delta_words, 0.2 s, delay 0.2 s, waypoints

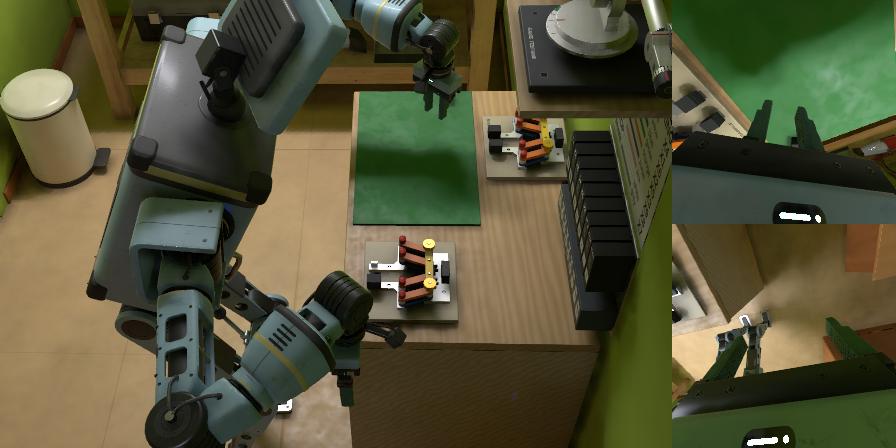R -45 1341 802, 0 100 0, -5 0 -100, 110. L 165 1473 1592, -1 100 0, -71 0 70, 33. Base. Camera 1563, -4 76 64, 100 5 0

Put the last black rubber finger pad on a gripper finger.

R away 1 L right 40 down 10 away 100 tipaway 1 ccw 11 B500500500
